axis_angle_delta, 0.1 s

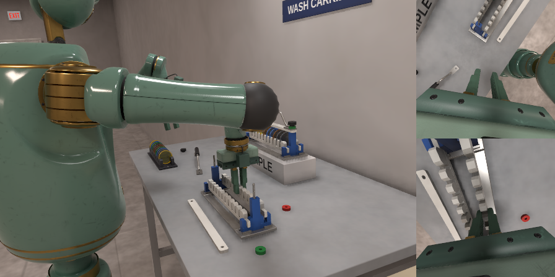R 462 -121 61, -1 -3 -100, 99 -16 0, 12. L 381 152 222, 6 -29 -96, -98 -20 0, 25. Base. Camera -13 -845 434, 45 86 -24, 87 -48 -8

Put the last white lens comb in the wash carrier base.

right position: 0.0 0.0 -0.7; rotation: 0.97 -0.24 -0.04 0.7; gripper: 0.8
left position: 0.0 0.1 0.0
base: 0.0 0.0 0.0
